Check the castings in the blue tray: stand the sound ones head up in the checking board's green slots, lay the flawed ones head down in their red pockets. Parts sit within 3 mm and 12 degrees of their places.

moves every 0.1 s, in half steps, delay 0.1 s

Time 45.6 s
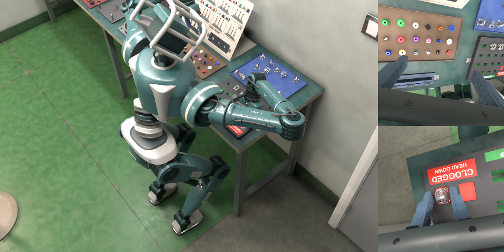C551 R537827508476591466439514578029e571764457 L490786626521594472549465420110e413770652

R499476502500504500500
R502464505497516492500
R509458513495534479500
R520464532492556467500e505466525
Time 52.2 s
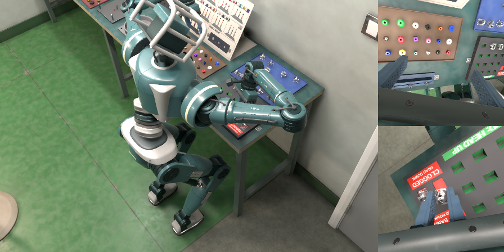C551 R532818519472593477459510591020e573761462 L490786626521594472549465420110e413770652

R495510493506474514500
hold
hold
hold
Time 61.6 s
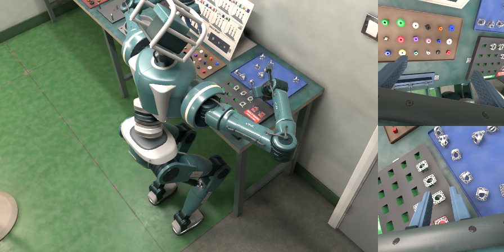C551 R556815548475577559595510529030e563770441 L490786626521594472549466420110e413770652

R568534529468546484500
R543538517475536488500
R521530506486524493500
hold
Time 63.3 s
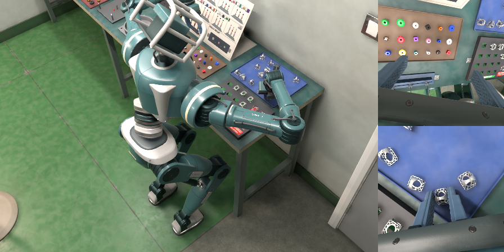C551 R572830554505591541599499490022e572771458 L490786626521594472549465420110e413770652

R500498500 L504500497498498499460
R500488500499500502493 L526498479491486500460
R500474500501502503504 L552496459480472499460
R499456502510508507500e495484482 L583494436466456501460
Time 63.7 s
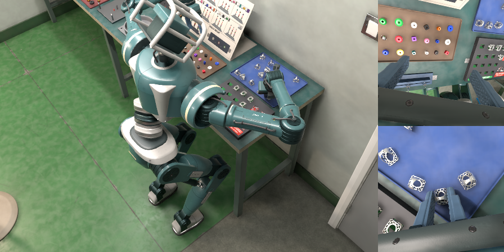C551 R572829554504591540599500490022e572770458 L492786624522593471552463423101e415770653

R496438504522518515500 L604492422453442504460
R490428511536532531500 L612492413445436506460
R486426515548540544500 L613492411439436510462
R482424518554542554500 L612490413435438514500e570522494
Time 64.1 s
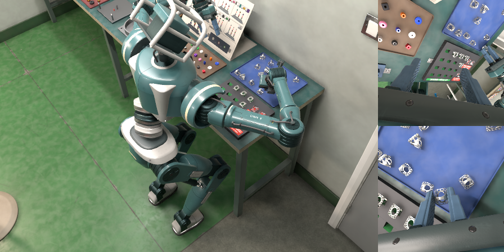C551 R571818555500585553597514478022e569768451 L511785609534582454576447462065e429773654

R479426521553538560500 L609490416433442518500e567524491
R477430524550534565500 L604492417429446521500e564528487
R477434524548528566500 L599494422428450524500
R477438524545520567500 L588494430429458525500
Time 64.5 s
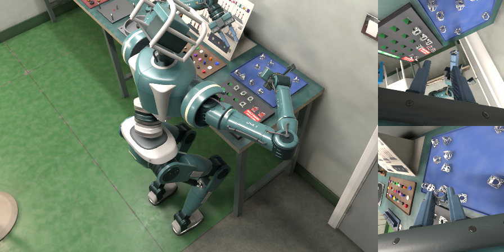C551 R566802559489556582572561468022e562770440 L534783592548560436587455522036e444778652

R478442527543514566500 L577498435434466525500
R480450530537510565500 L558502451445474522500
R480458530534506562500 L540502464459482515500
R484468528531502555500 L521502479475490510500
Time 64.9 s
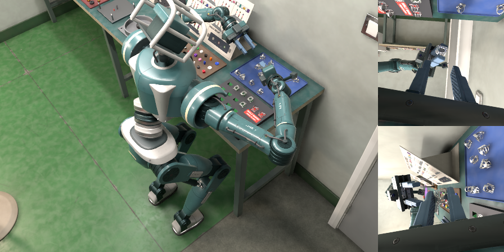C551 R562790565480521596531594485022e561774439 L551782579556537426582490557036e455785648

R488478525526498546500 L509502491487496505500
R493486519516498530500
R495494511508498515500
R498498504503500504500
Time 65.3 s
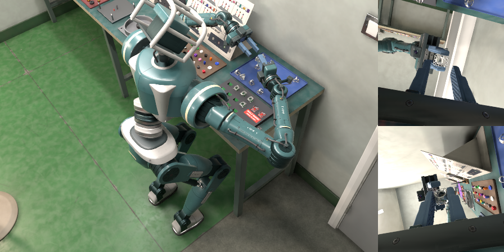C551 R559785570477497597499600503022e562784442 L554783576558531424579501561036e457788647

R500500500
hold
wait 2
R499498502
hold
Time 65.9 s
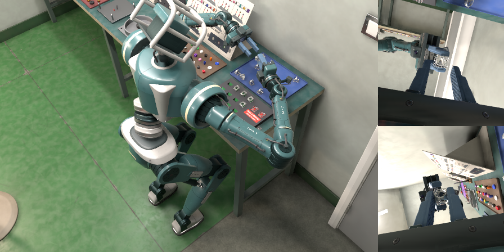C551 R559785570477496597497600504022e562785443 L554783577558531424579500561036e457788647

hold
hold
L504504497500502500500
L505506494500504500500
L511508487500504500500
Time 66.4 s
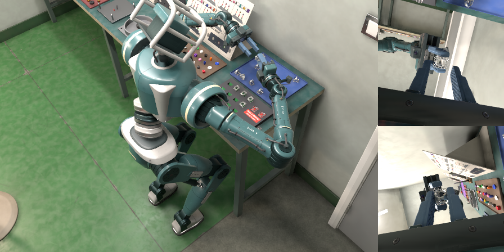C551 R559784570477496597497600504022e562785443 L554783576557531424580500560036e457788646

L513510482
L515510478
L513508482
L508504488
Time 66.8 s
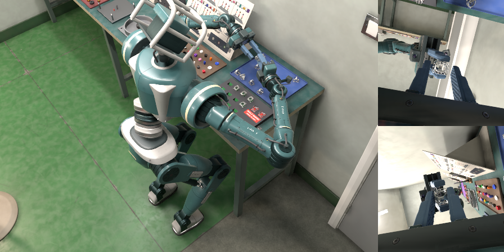C551 R559785570477496597497600504022e562785443 L556785573556531423581500559036e461789645

L504502496500500500488
hold
hold
R498500499
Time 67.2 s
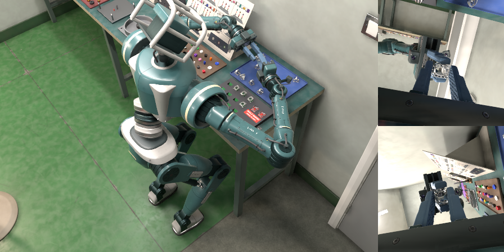C551 R559785570477496597497600504022e562785443 L558785572556531423581500559029e462790644

R498500499500500500514 L500500500
R498500499500498500508
hold
R502500501500500500500
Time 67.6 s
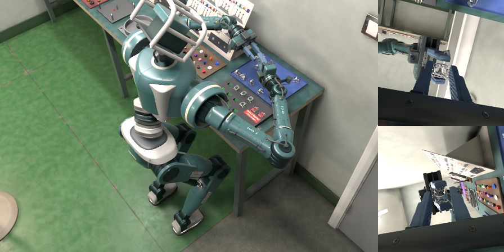C551 R559785570476496597497600504030e562785443 L558785572556531423581500559029e462790644

R503500499 L499500502
R507500490 L494500508
R512502481499500497500 L485500513503500504500
R515508478493500479500 L470510503522500515500
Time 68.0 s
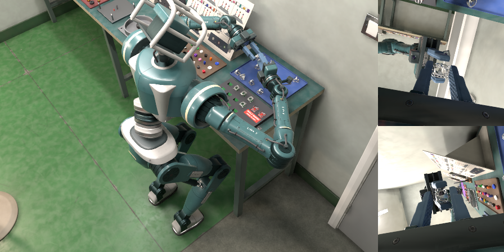C551 R560785569477496597497600504030e562785442 L557785573556531423581500559029e462790644

R513518482486498457500 L455520487541500529500
R505530494478492436500 L441530466551500537500e524394505
R496544507473488424500 L433540451554500540500
R488552519473482420500 L429546440554500540500
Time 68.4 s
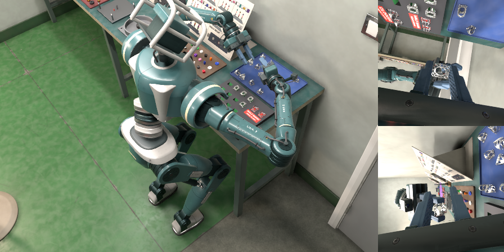C551 R562789567476516596532594493030e561779440 L547790568546562436581501559029e462776647

R485556522473476420500 L429548436555498538500
R484560523472468421500 L428550433555498538500
R484562523470464425500e535474564 L427552430555500538500e591420407
R483564525471460428500e535476578 L429554431553500537500
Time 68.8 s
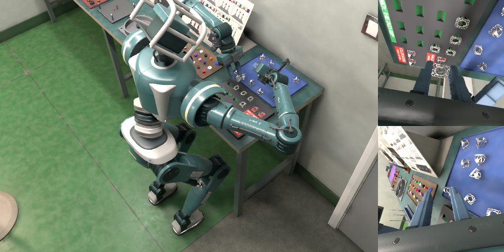C551 R558801571476548585579560489030e567773449 L532801553523591467580501560029e477757637

R483566525470454429500e534478584 L433554433553498537500
R486566524470450438500 L439554438551498537500
R488562521471450446500 L448554447548500535500
R491552513477458457500 L463546462539500529500
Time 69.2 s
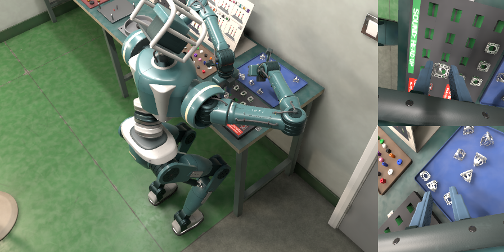C551 R555815577481574564598515512030e574769465 L518813540496600504579501561029e495746611

R494538508483470471500 L479534479527500518500
R496522503489484486500 L491518491515500510500
R497508501496494496500 L497506496
R500500500
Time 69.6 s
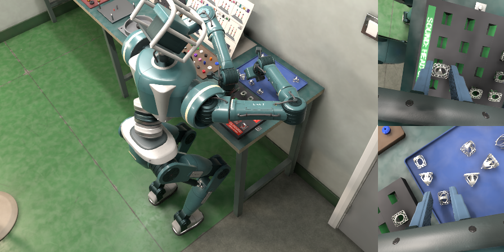C551 R554822578484584552596500529030e576768477 L514819536484596521579500561029e503748593

L500500500
R500502500 L500502500
R500514500502502501500 L496518498496500504500
R500530500 L492534498492500507500
R499534502 L494540499
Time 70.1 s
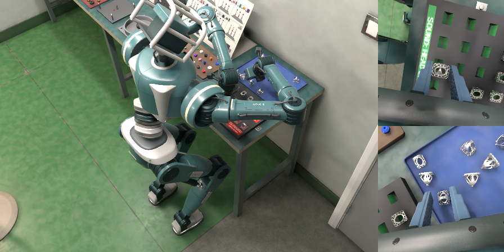C551 R554823578484584552596500529030e576768477 L514820536483596520579501561029e503749593

R499530502 L498534499
R500518500 L499522497
R500508500500500500486 L500510500500500500514
R500502500 L500502500500500500508
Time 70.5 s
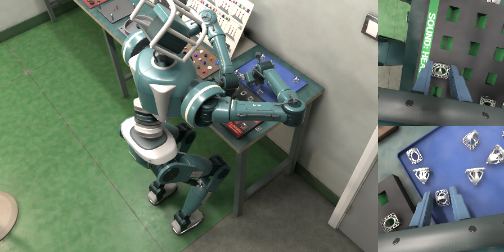C551 R554829578484584552596500529030e576771478 L513827535481597518579505561029e504753594

hold
hold
R500498500 L500498500
R500488500 L500490500
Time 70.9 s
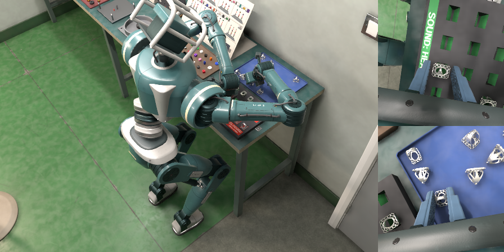C551 R554830579484584552596500529020e576771478 L513827535481596518579505561037e504753594

R500474500501502503500 L501476503498498499500
R500456500503512513500 L502462505495494493500
R501440498505524527500e497482474 L505450512491490482500e489484517
R503428495507538548500 L518440531483480467500e460452576
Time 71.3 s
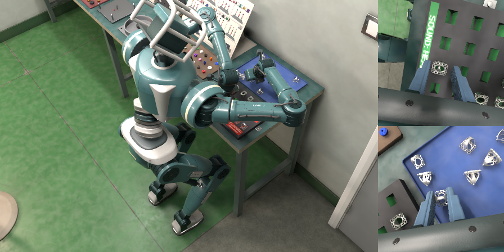C551 R554823578482582554597506523020e576770476 L514822536484598515578503563037e503751596

R504424493509550567500 L529432554471470454500
R504424493506554579500 L538430572463466448500
R504428493502550581500 L542434577460466451500
R504430493498544584500 L545438580456466454500
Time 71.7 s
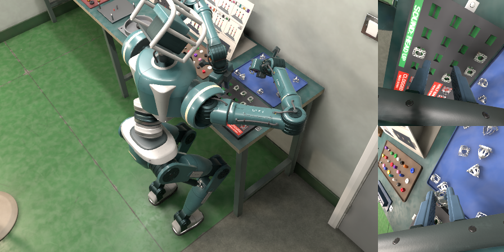C551 R554807577467567567585551491020e575769466 L520808548516599494562495578037e490742617

R504432493497542588500 L549438582453468455500
R500438496492536588500 L549442582452470458500
R498440499491530589500 L551444581448470461500
R496448504488524588500 L552450579445474462500e385572566
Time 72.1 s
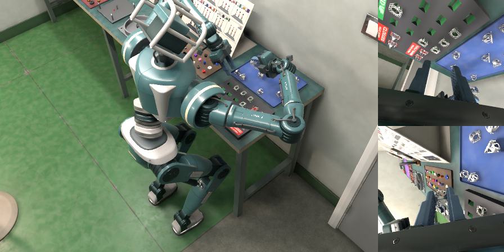C551 R555793575452543577534589470020e572772460 L530795565550582470542507590037e466748642

R494458508488518583500 L552452575443476463500e394570548
R489474513489510568500 L550458565442480464500
R489488513491506549500 L548466551444484468500
R493496510496502525500 L539482530456490476500
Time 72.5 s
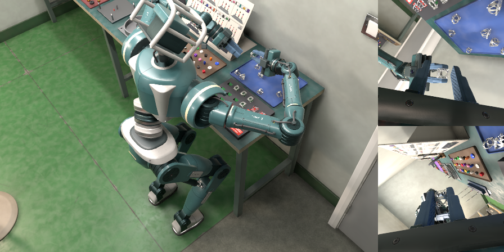C551 R553786577443521580479590461020e572775459 L540785580574549453533534588037e444763653

R498498504498502508500 L527492513466494483500
L514498503482496491500
hold
hold
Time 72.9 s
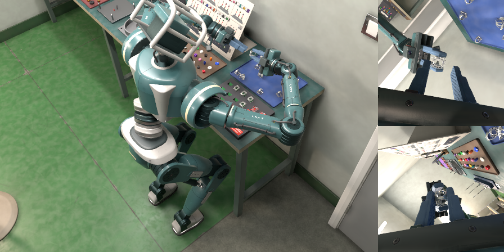C551 R553785578443518580472587460020e572776460 L545783583580531449533548581037e440772653

hold
L503500495500502500500
L507500490
L514504485
L520508483
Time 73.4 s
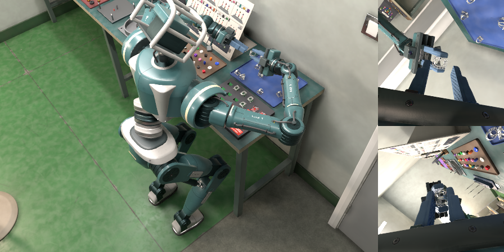C551 R553785578443518580472588460020e572776460 L545783582580531448534548581037e441772653

L522510482
L522508487e528502494
L515504492
L506502496500500500487
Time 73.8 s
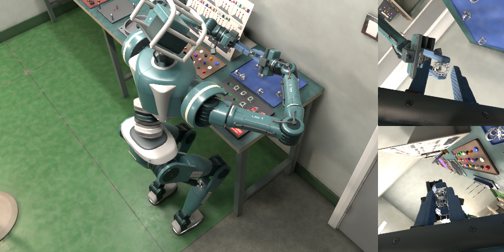C551 R553785578443518580473588460020e572776460 L550785579580531448534548581037e447774652

hold
hold
hold
R500500500500500500514 L500500500
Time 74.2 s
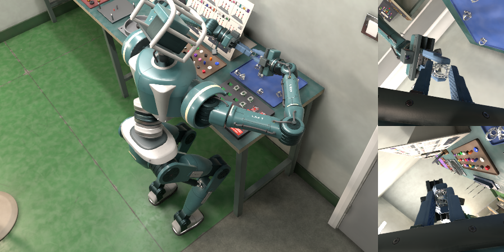C551 R553785578443518580473588460020e572776460 L551785578580531448534548581029e448774652

R500500500500500500510
hold
hold
R501500498
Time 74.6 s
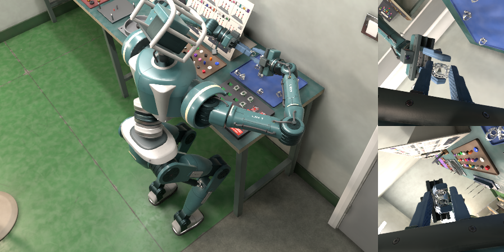C551 R553785578443518580473588460030e572776460 L551785578580531448534548581029e448774652

R510502494 L491498504
R518502491502498496500 L477500506505502503500
R524508492504496479500 L460508496527504513500
R521514495507492459500 L447522480552510526500
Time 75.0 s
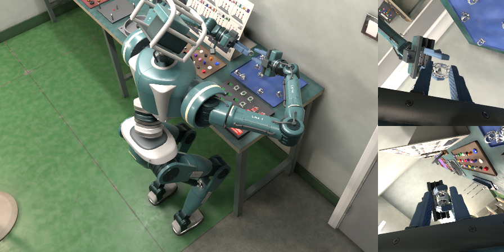C551 R555785577443519580475589461030e572776460 L548785579579534449534546582029e446773652

R506524505511484438500e508480520 L436534462564516532500
R488536519511476423496e512476530 L430542452566520537500e563408473
R477542529511470419500e514476543 L428548447564522538500
R471546530511466420500 L428550442561524539500
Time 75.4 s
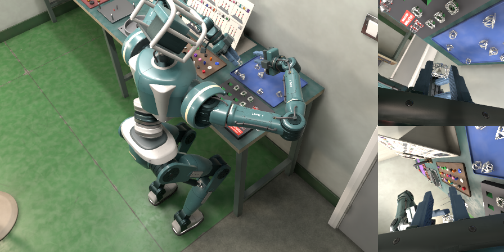C551 R555791579447540575523592468026e573773463 L534793570561571464537515592029e453758650

R468548533510460422500 L427554439557528542500
R465550534507456423500 L428556438553530546500
R464554536505452427500 L430556438549532549500
R466554537503448430500 L434558440547534550500
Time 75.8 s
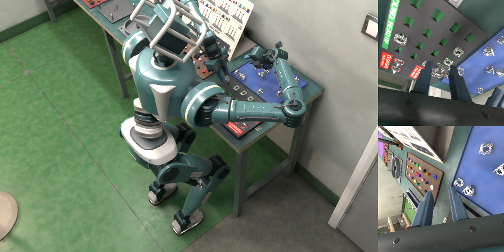C551 R548802586455563563576564488026e576769475 L519804557529595489554493584029e474744635

R467556535502444434500 L440558446542534550500
R468556533498440437500 L450556453534530548500
R470556530495440442500 L465546467524524541500
R473552527494442448500e486480582 L480534481516518530500
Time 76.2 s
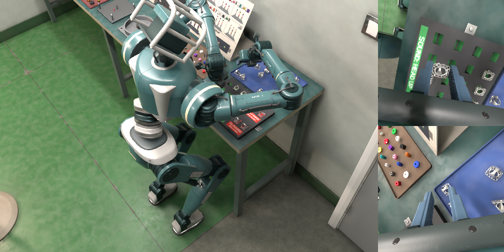C551 R541814594467582547594522526026e576766493 L508816546493599514575495566029e494743611

R482544518495452460500 L493518492508510515500
R490532511495464473500 L497508496
R496518503497482487500
R500508500498494495500
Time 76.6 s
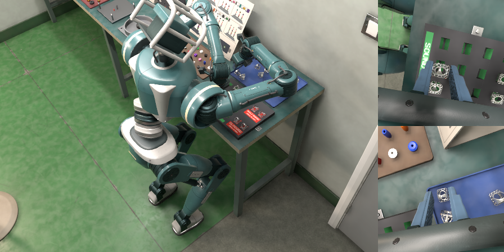C551 R538822597477591535584500555026e574763507 L506820545484597520579500562029e499747603

hold
R500498500
hold
hold
R498516499501502503500 L502516501
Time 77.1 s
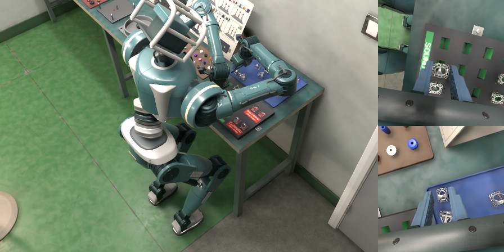C551 R538823597478591534583499555026e573763508 L506820544485597520579500562029e499747603

R498530499 L502530501502498501500
R498534499500502500500 L502534501
R500528500500502500500 L500530500
R498518499 L500520500
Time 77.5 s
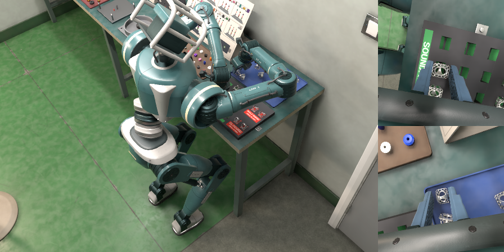C551 R538828597478591535584500554026e574766508 L506825545484596521578500562029e500749602

R500510500500500500490 L500510500500500500514
L500502500500500500508
hold
hold
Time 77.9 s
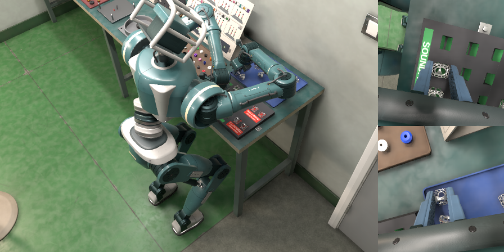C551 R538830597478591535584500554020e573767508 L506827545484596521578500562029e501751602

hold
R500500500500500500495
R500498500 L500498500
R500488500 L500488500
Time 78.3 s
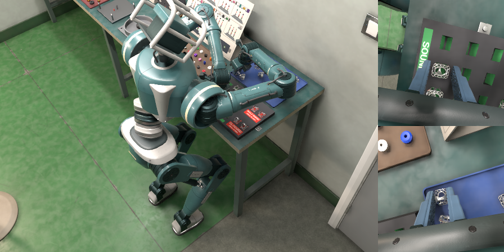C551 R538830597478591535584500554020e573767508 L506827545484596521578500562037e501751602

R502474501501502503500 L502474501499500497500
R505456498503508513500 L506456505497496487500
R513442493505518525500 L516442512493490474500
R528430480508530546500 L539430529487482454500
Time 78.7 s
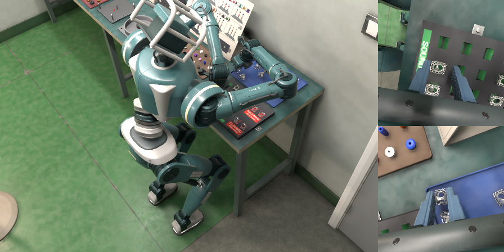C551 R538823596474589537586504551020e574766506 L507821545489598519577496564037e499747604

R543426468510540565500 L562424546481476439500
R556426459507542575500 L577424556476474432500
R562428457503538580500 L585426562471474432500
R560432456498532581500 L591430565466476434500
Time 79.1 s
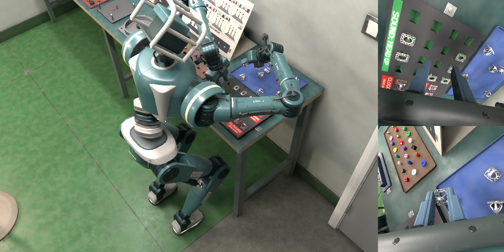C551 R548808589449568552586543527020e577771488 L520805555531595507558476578037e486736619

R560434456494526584500 L595432565461478434500e416522588
R558436460491520585500 L596436563458480437500e422544580
R554440462489514586500 L595440561455482438500e435572573
R543448468488508583500 L591450554453486441500e450592560
